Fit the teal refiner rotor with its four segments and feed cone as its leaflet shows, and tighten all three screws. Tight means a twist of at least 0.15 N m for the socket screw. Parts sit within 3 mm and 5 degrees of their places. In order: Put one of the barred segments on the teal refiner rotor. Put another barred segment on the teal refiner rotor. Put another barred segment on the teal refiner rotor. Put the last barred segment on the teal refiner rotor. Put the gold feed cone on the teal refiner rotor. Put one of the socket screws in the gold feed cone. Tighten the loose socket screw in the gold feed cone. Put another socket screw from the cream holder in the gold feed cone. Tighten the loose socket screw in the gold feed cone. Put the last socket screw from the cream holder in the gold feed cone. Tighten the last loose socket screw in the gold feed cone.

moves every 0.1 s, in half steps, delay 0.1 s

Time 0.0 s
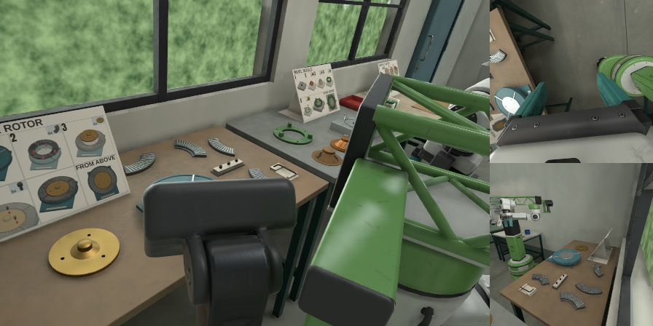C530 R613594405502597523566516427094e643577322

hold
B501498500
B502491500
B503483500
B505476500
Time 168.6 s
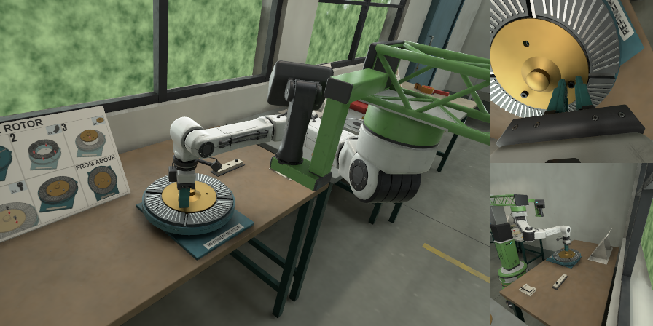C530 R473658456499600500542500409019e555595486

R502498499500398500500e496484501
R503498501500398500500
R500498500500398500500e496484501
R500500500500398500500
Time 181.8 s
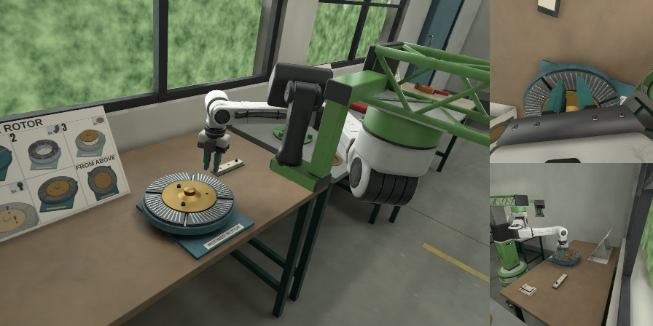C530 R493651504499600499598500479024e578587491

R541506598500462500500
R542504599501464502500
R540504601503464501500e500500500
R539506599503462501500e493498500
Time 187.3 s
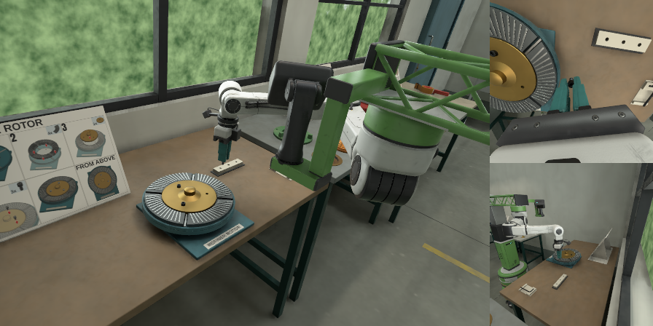C530 R499645504500600500534500594012e584582492

R476498417499464498500
R476498420499464498500e474498500
R476500420500464500500e477496501
R478502423500466500500e473498499
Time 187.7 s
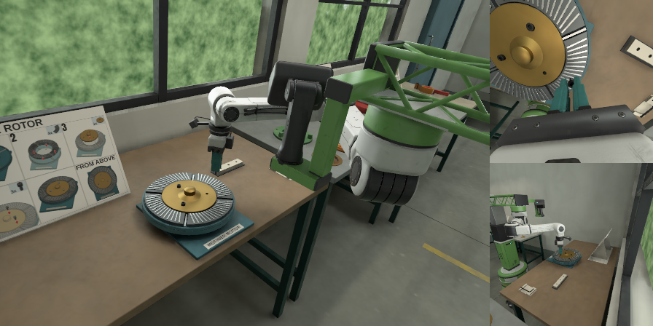C530 R493645486500600500507500600012e579582492

R483508434498470501500e473502499
R486516449498478501500e477510498
R492524469500486500500
R494528484
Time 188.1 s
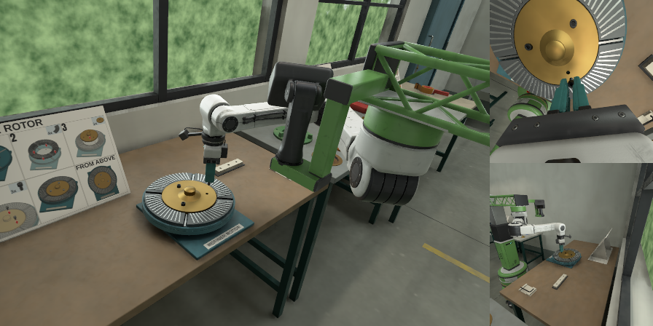C530 R490649475500600500490500599012e574584491

R498520494498498501500
R499512498
R501504502500500500500
hold
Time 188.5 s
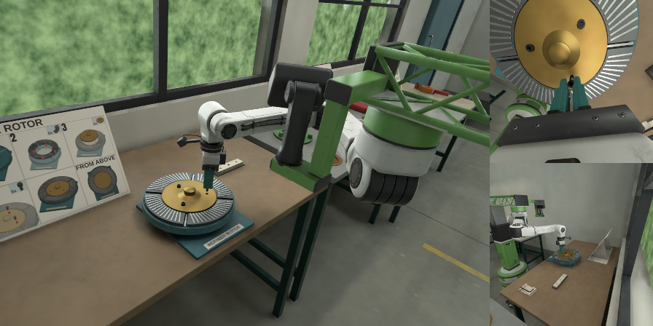C530 R490652474500600499489501599012e574586491

hold
R502500499
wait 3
R500500500
R500504500
R500508500
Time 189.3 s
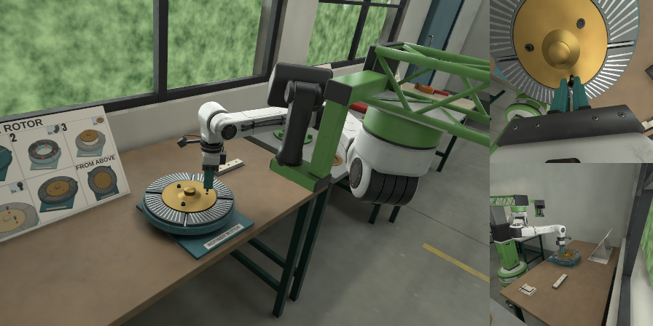C530 R490652474500600499489501599012e574587491

R500508500
R500508500502500499500
R500508500
R500510500
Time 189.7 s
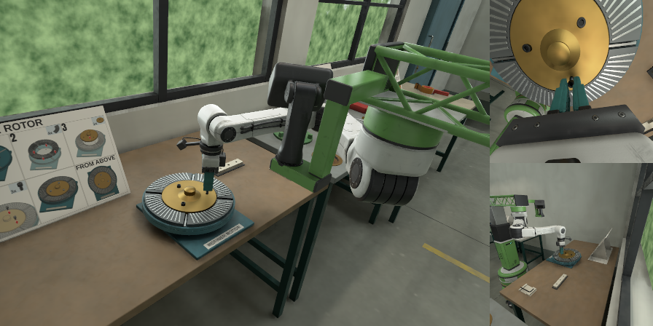C530 R490654474501600500489500599012e574588491

R500510500
R500508500
R500508500
R500508500
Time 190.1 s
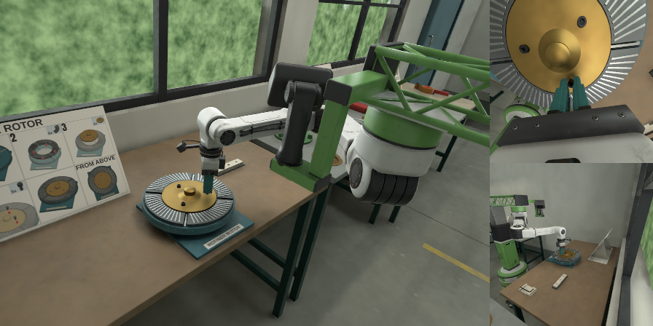C530 R490656474501600500489500599012e574589491

R500508500
R500506500
R500500500
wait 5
R500500500500546500500
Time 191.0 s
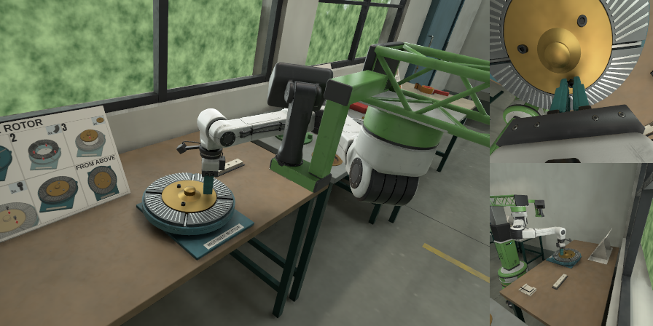C530 R490657474501600500489500599012e574589491

R500500500500592500500
R500500500500608500500e502514499
R500500500500610500500
R500500500500610500500
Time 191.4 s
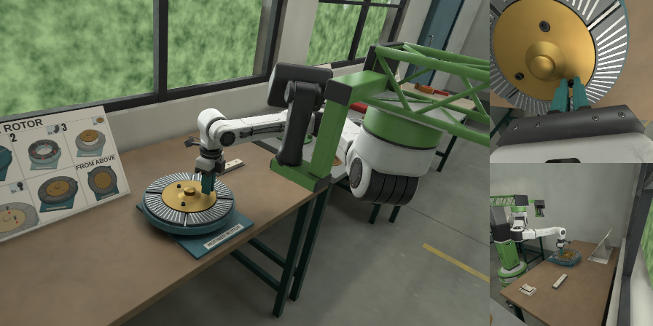C530 R490657474501600499559500580012e574593491

R500500500500610500500e502512499
R500500500500610500500
R500500500500610500500
R500500500500610500500e501516497
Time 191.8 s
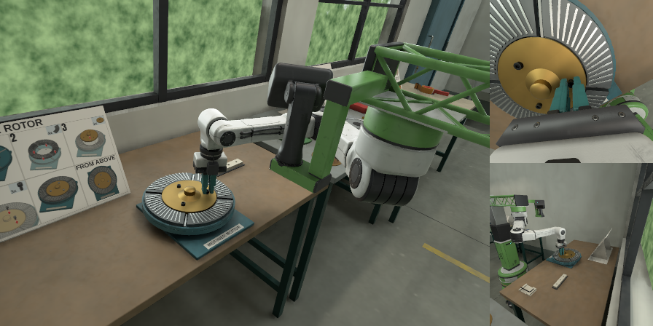C530 R490657474500600499599500511012e575596490

R500500500502612499500
R500500500500612500500
R500500500500610500500e501518497
R500500500500610500500
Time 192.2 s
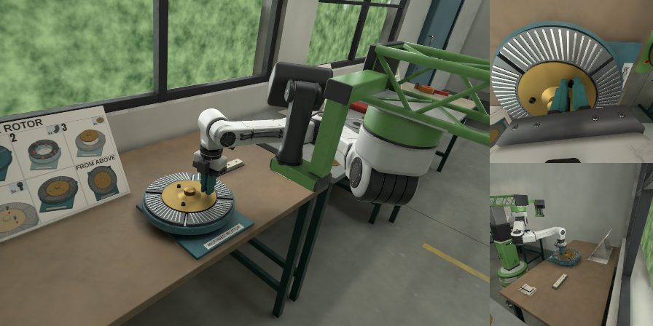C530 R490657474499600500575500434012e575600490

R500500500500610500500e501516497
R500500500500610500500
R500500500500610500500
R502500499500610500500e498522494
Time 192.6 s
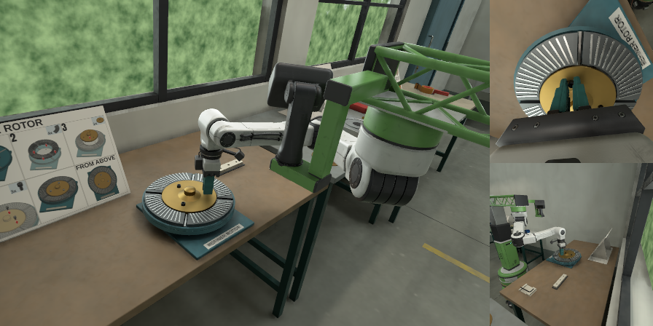C530 R490657474499600500501500400012e575605489

R502500499500610500500
R502500499500610500500e498522494
R502500499500610500500e500502500
R502500499500610500500e499490503
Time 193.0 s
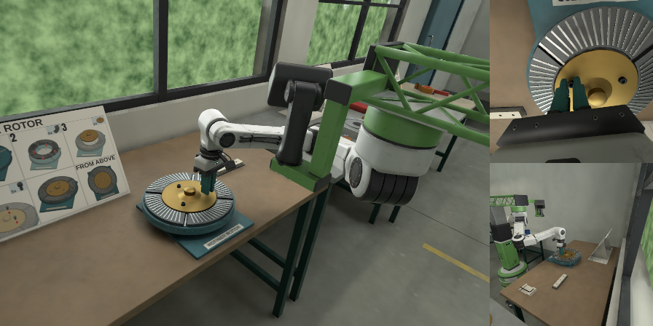C530 R490657474499600501427500431012e575608488

R502500499500610500500e500500500
R502500499498610501500e499506498
R502500499498610501500e499490503
R502500499500612500500e498494501
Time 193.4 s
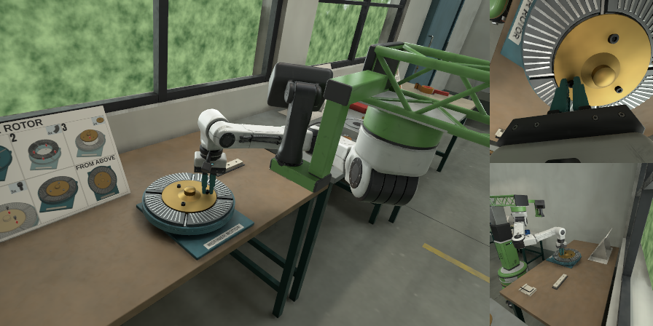C530 R490657475500600501400500507012e575607488

R502500499500612500515
R499500498500610500507e498522494
R499500498500602500500
R500500500500564500500
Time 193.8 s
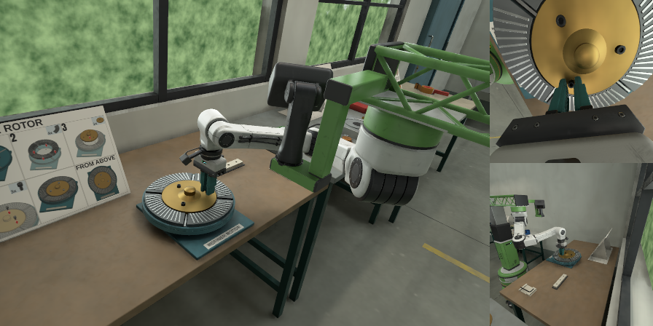C530 R490657474501600501437500577021e574611487

R501500502500524500500
hold
hold
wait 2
R501498497500452500500e503486505
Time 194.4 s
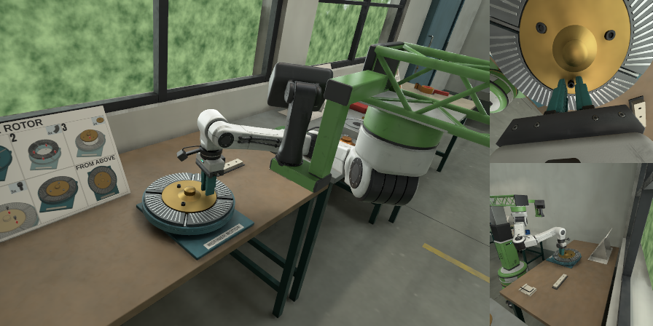C530 R490657475501600501445500584019e574612487

R501498497500406500500
R500498500500392500500e503474508
R500500500500390500500
R501500502500390500500e502476506
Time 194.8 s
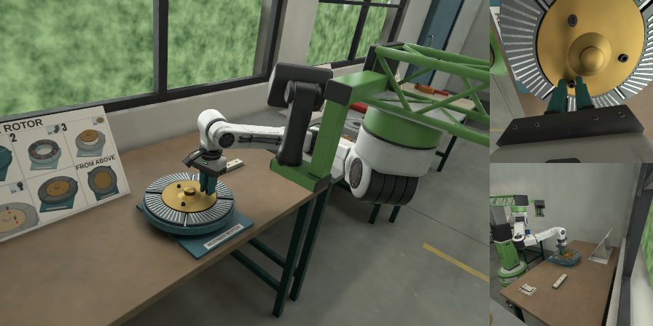C530 R490657474500600501406500534019e574607488

R500500500500390500500
R500500500499390498500e502474506
R500498500499390498500
R500498500500390500500
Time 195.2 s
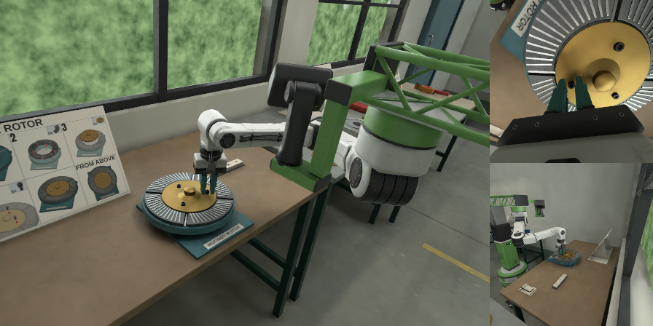C530 R490657474500600501412500453019e575601489

R500500500500390500500e501478504
R502500499500390500500
R499498498500388500500
R500498500500388500500e499480503
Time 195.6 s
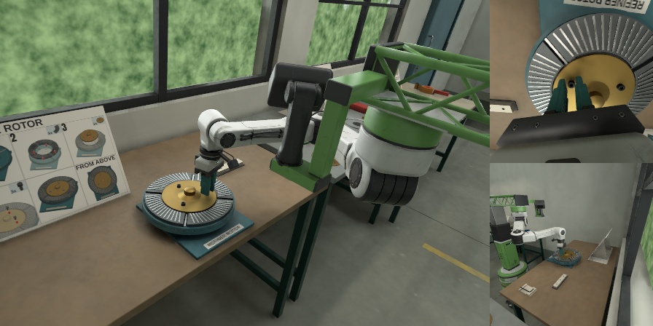C530 R490657474500600500475500403019e575598490

R500500500500390500500
R500498500500390500500
R502500499500390500500e499480503
R502500499500390500500
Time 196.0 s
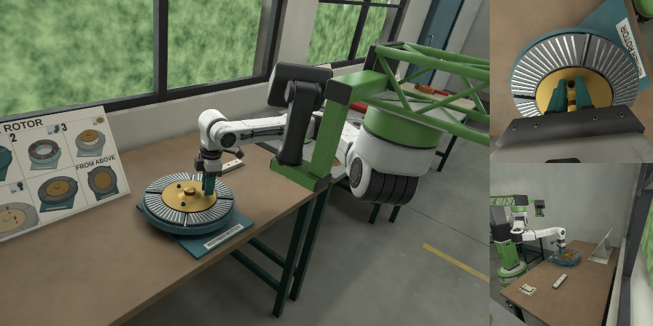C530 R490657474499600500555500417019e575594491

R500498500500390500500
R500498500500390500500e496484501
R500500500500390500500
R500500500500390500500
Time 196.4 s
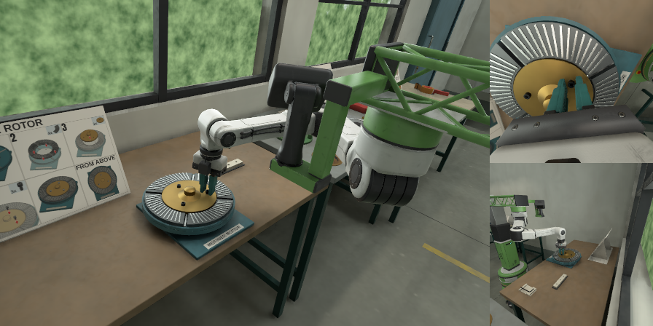C530 R490657474500600500599500484019e574590491

R500500500500390500500e498486501
R500498500500390500500
R500498500500388500500
R500498500500388500500e496486501
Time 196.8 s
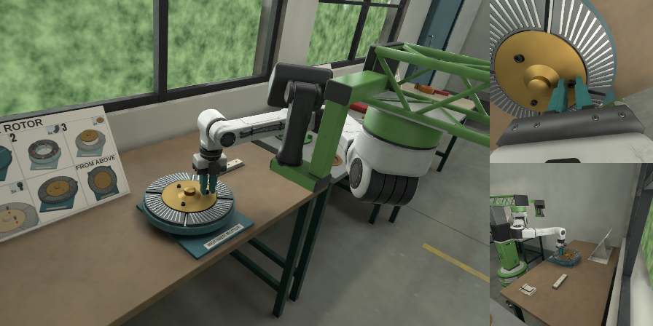C530 R490657474501600500578500562019e574588491

R502498499500390500489
R502498499500390500500e500490500
R500498500500398500500
R500502500500436500500
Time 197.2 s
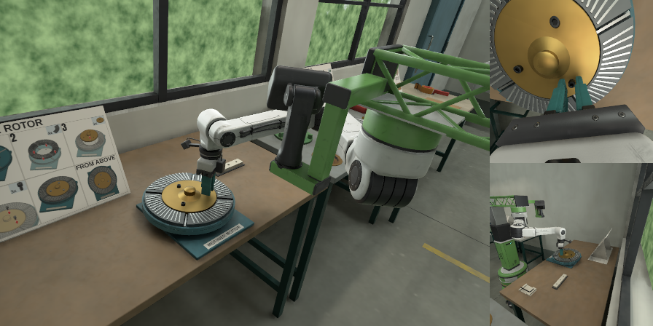C530 R490657474501600500507500600017e573585491

R500502500500484500500
R502502499500542500500e503498501
R502502499500588500500
R502502499500608500496
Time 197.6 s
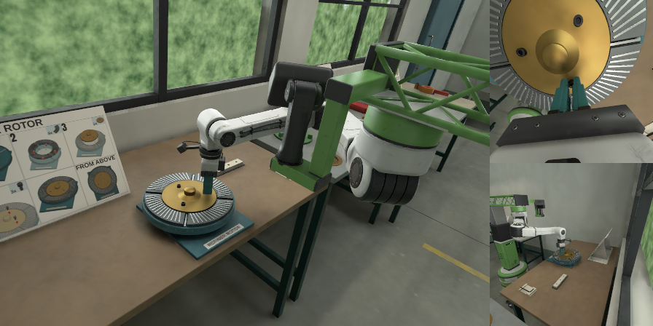C530 R490657474501600500511500599011e573586491

R502502499500614500504e504514499
R502502499500614500500
R500502500500612500500e500510500
R500502500500612500500
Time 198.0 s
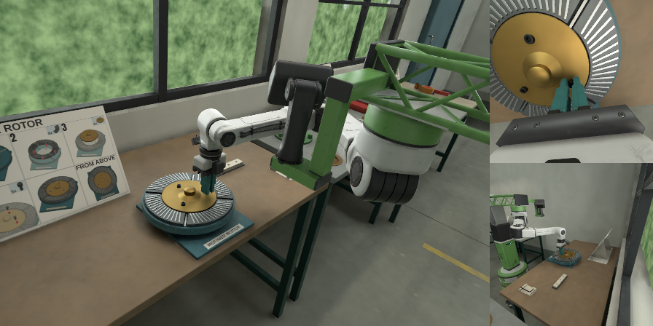C530 R490657474500600500580500559011e574588491

R500502500500614500500
R502502499500614500500e504510499
R500502500500612500500
R500502500500612500500
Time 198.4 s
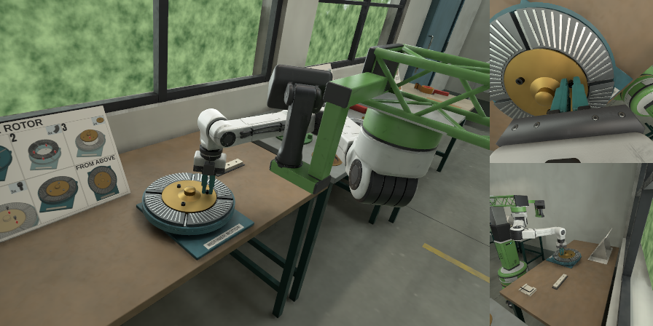C530 R490657474500600500598500480011e574591491

R500502500500612500500e502514499
R500502500500612500500
R500502500500612500500
R500502500500612500500e503518498
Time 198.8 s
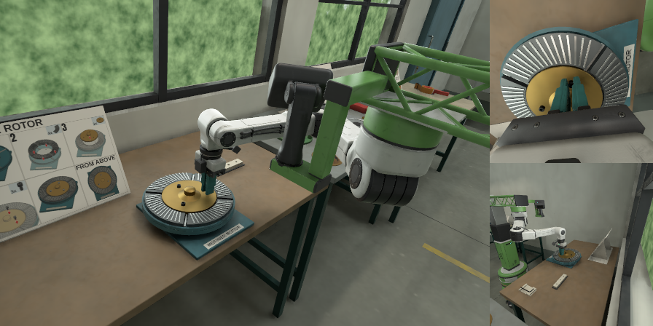C530 R490657474500600500551500414011e574595491

R500502500500610500500
R500502500500610500500
R500502500500612500500e501520497
R500502500500612500500
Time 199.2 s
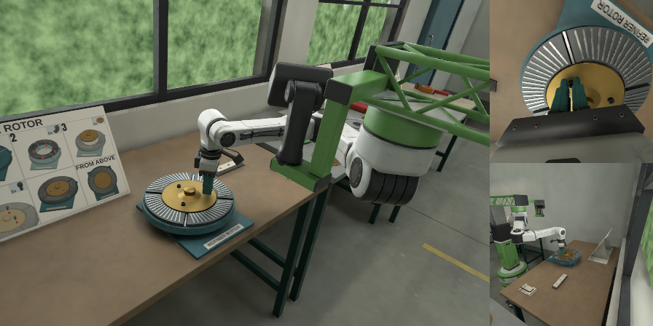C530 R490657474500600500471500404011e575598490

R500502500500610500500e502522496
R500502500500610500500
R500502500500612500500e499520496
R500502500500612500500
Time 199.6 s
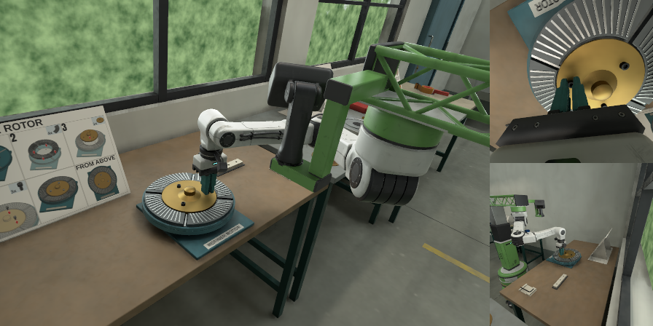C530 R490657474500600500410500457011e575603489

R500502500500612500500
R500502500500610500500e498524494
R500502500500610500500
R500502500500612500500e498524494
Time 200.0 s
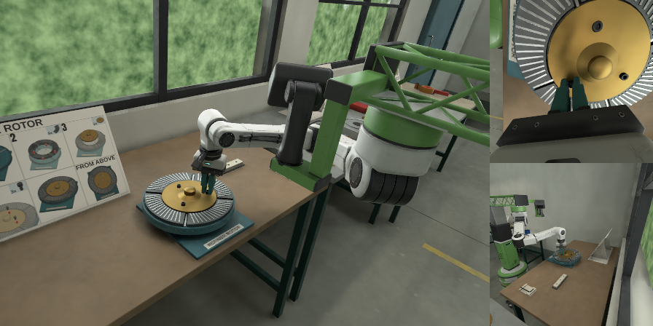C530 R490657474500600500407500537011e574608488

R500502500502604499514
R500502500500564500508
R500502500500524500500
hold
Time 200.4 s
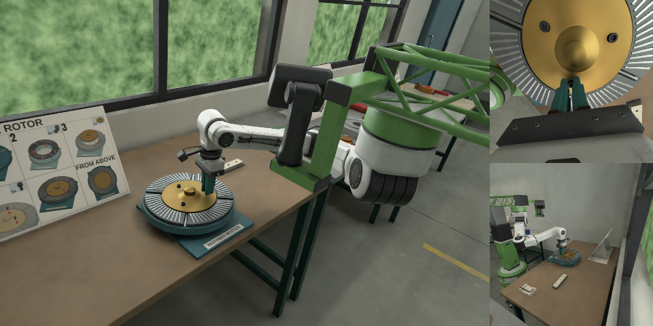C530 R490657474500600500445500583011e574612487

hold
hold
hold
hold
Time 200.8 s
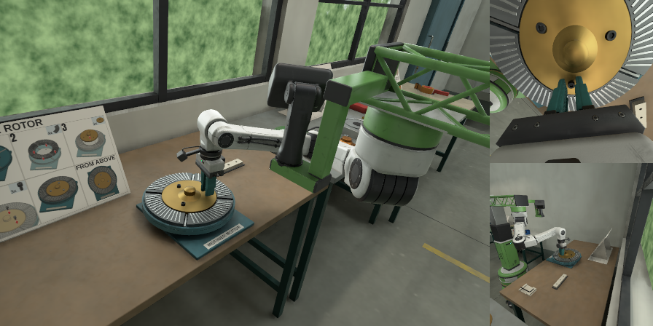C530 R490658474501600500445500584019e574612487

R502498499500454500500e502488503
R502498499500408500500
R500498500500390500500e504468509
R500500500500390500500
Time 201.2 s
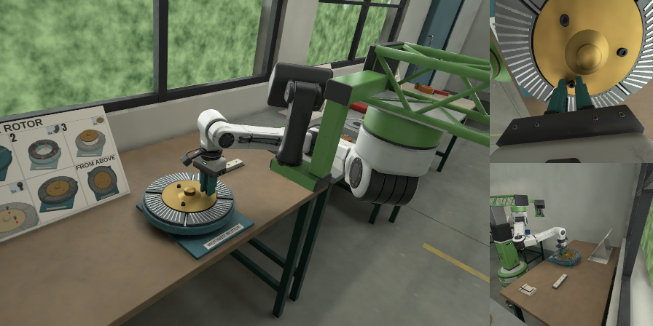C530 R490658474500600500410500543019e574608488

R500500500500390500500
R500500500500390500500e503480505
R500498500500390500500
R500498500500388500500e502474506
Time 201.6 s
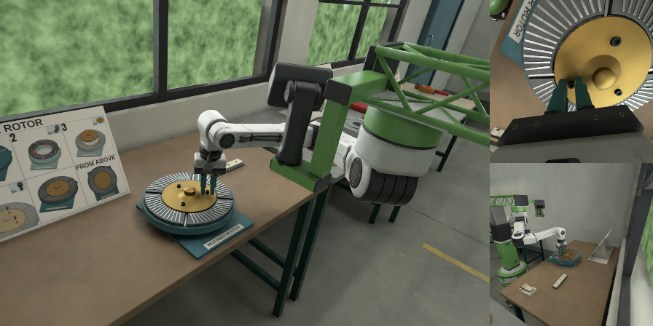C530 R490658474500600501407500463019e575603489

R500500500500388500500
R500498500500390500500
R500500500500390500500e502480503
R500500500500390500500
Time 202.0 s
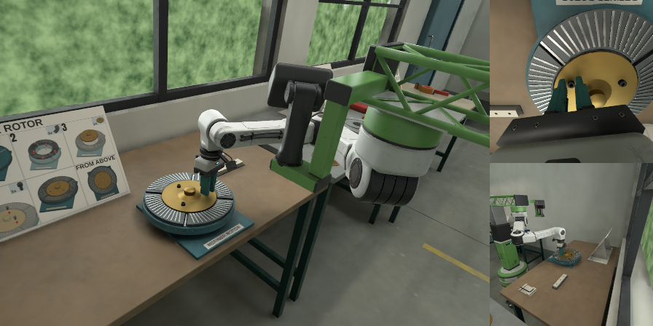C530 R490658474499600500466500406019e575599490

R502498499500390500500e499480503
R502500499500390500500
R500498500500390500500e497482502
R500500500500390500500
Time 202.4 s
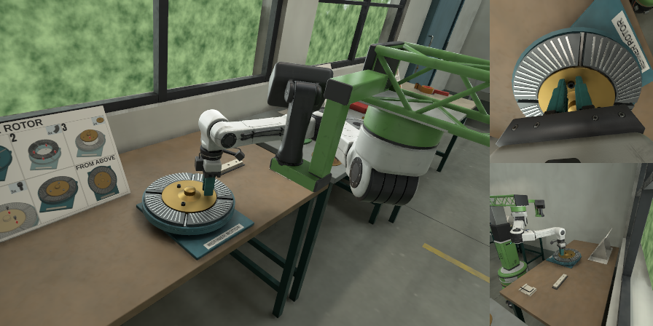C530 R490658474499600500546500411019e575595491

R500500500500390500500e497480502
R500498500500390500500
R500498500500388500500
R502500499500388500500e498484501
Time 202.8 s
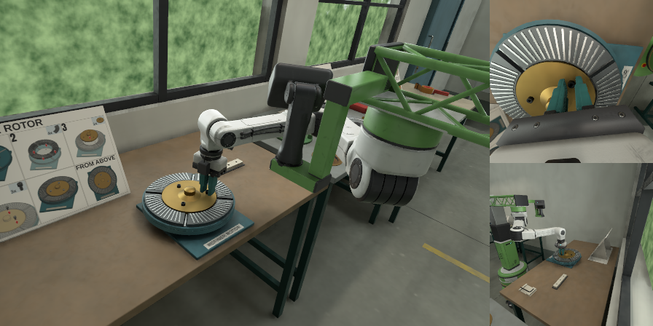C530 R490658474500600499597500474019e574591491

R500500500500390500500
R500498500500390500500
R500498500500390500500e496486501
R500498500501390502500
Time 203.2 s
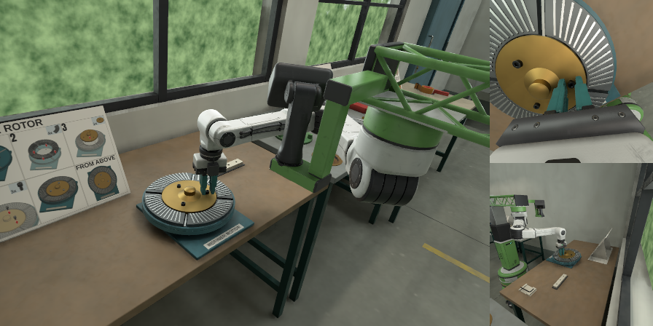C530 R490658474501600499584500554019e573588491

R500500500501390502500
R502500499500390500489e500488500
R500500500500390500500
R500500500500396500500
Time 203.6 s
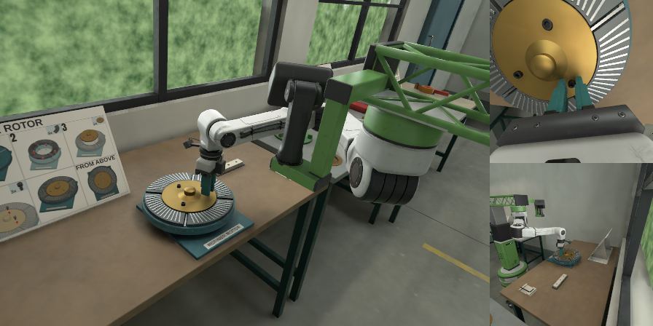C530 R490658474500600500517500599019e573586491

R500500500500436500500
R500498500500484500500
R500498500500542500500e503496501
R500498500500588500495
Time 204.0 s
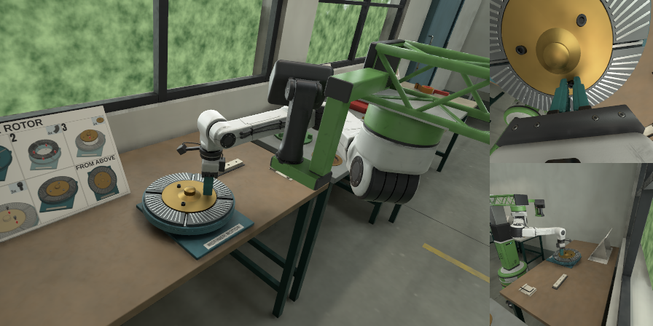C530 R490658474500600500502500600012e573586491

R500498500500608500500e500508500
R500498500500610500500
R500498500500610500500e500510500
R500498500500610500500
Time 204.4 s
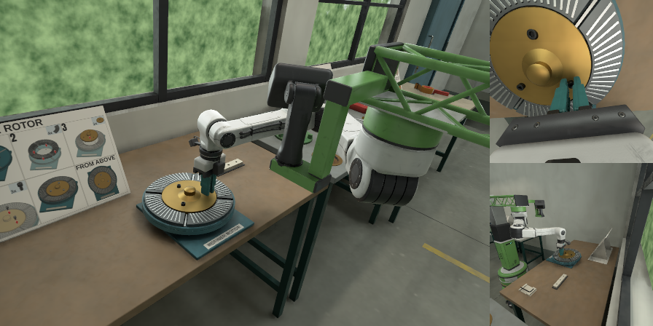C530 R490658474500600500574500567012e574588491

R500498500500610500500
R500498500500612500500e502510499
R500498500500612500500
R500498500500610500500
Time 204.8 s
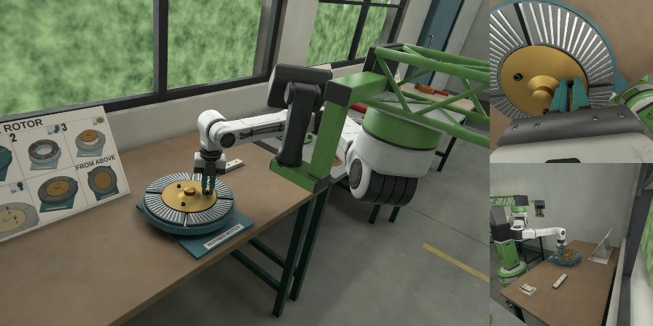C530 R490658474500600499599500490012e574591491

R500498500500610500500e502512499
R500498500500610500500
R500498500500610500500e502512499
R500498500500610500500
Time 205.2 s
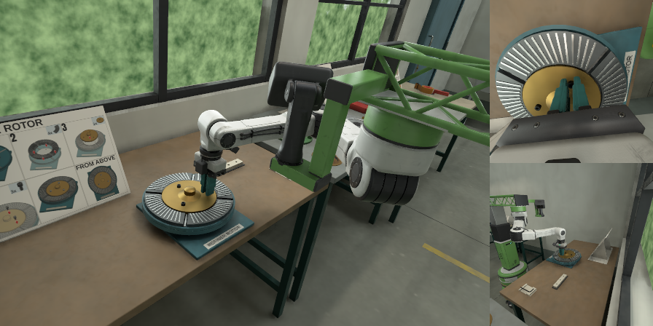C530 R490658474500600500560500420012e575594491

R500498500500610500500e502512499
R500498500500610500500
R500498500500610500500
R502498499500612500500e501516497
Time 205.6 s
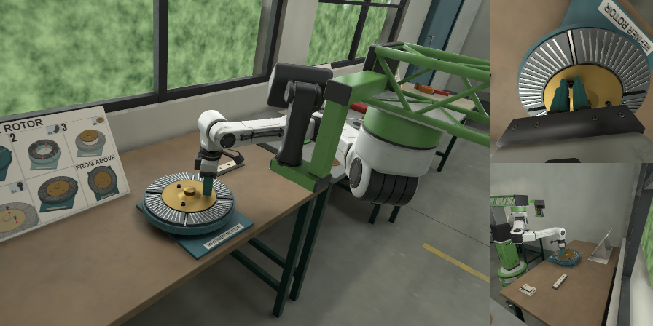C530 R490658474499600500481500402012e575598490

R502498499500612500500
R502498499500610500500
R502498499500610500500e498518497
R502498499500610500500
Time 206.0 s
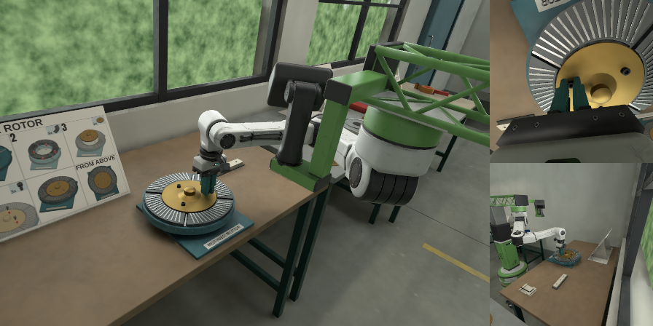C530 R490658474499600501414500448012e575602489

R502498499500610500500
R502498499500610500500e497518495
R502498499500610500500
R500498500500610500515
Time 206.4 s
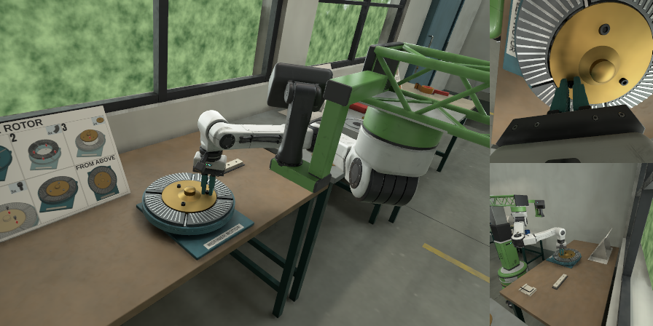C530 R490658475500600501404500528012e575607488

R500498500500610500506e496522493
R500498500500604500500
R500498500500564500500
R502498499500522500500
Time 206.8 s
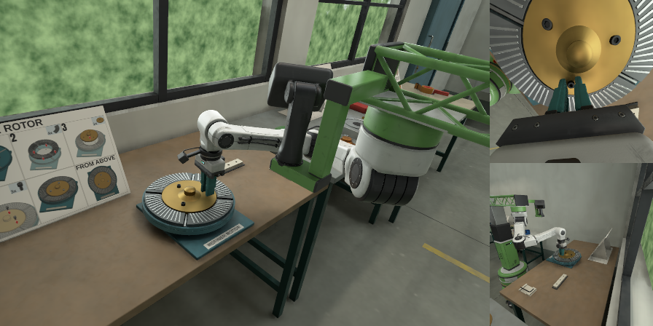C530 R490658475501600500444500583022e574612487

hold
R499500498
hold
R500500500
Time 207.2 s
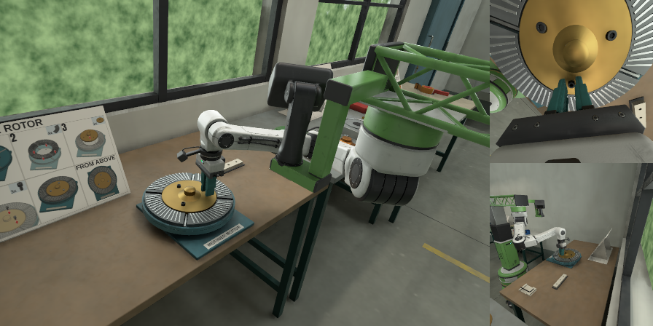C530 R490658474501600501445500583018e574612487

hold
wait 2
R500500500500454500500e503484505
R500500500500408500500
R502498499500392500500e503474508
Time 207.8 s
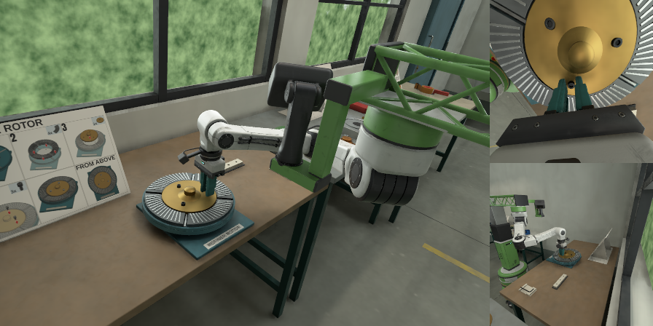C530 R490658475500600501420500560018e574609487

R502498499500390500500
R500498500500390500500e503472508
R500500500500390500500
R500500500500390500500
